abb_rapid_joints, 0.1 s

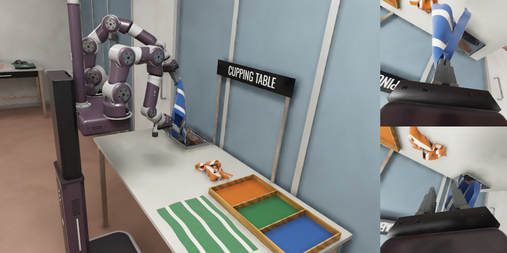R joints -11 11 68 113 0 -61 -32, 396 -125 280, 74 14 -65, -50 76 -41, 39. L joints -24 -5 38 87 -22 33 57, 499 48 522, 51 0 -86, -27 95 -16, 3. Torso joints 923. Base. Camera -340 -1425 885, 51 78 -36, 85 -52 6
T_ROB_R: MoveAbsJ [-10.7,11.1,68.1,112.6,-0.1,-61.2,-32.4], vmax, fine, tool0;
T_ROB_R: g_MoveTo 39.3;
T_ROB_L: MoveAbsJ [-23.6,-5.2,37.8,87.4,-22.1,33.1,57.5], vmax, fine, tool0;
T_ROB_L: g_MoveTo 2.6;
Set_torso [923.2];
Set_base [0.0,0.0,0.0];

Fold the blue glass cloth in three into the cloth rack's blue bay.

T_ROB_R: MoveAbsJ [-11.3,12.0,70.5,111.0,-0.5,-66.3,-27.6], vmax, fine, tool0;
T_ROB_L: MoveAbsJ [-23.4,-5.7,38.8,87.2,-21.7,32.6,65.4], vmax, fine, tool0;
T_ROB_L: g_MoveTo 2.9;
